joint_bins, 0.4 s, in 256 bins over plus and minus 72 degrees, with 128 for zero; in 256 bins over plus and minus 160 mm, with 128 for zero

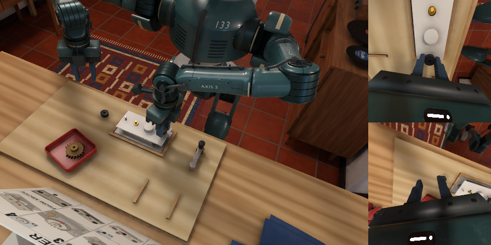R joints 113 67 -99 121 -76 96 -158, 369 -278 135, 0 0 -100, -53 85 0, 37. L joints 110 16 -107 102 107 -76 160, 401 12 76, 0 0 -100, -98 19 0, 25. Torso joints 359. Base. Camera 875 207 737, -62 -17 -77, -39 91 11

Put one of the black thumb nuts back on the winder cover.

128 128 128 128 128 128 128 86 128 128 128 128 127 128 128 0 128 128 128 128
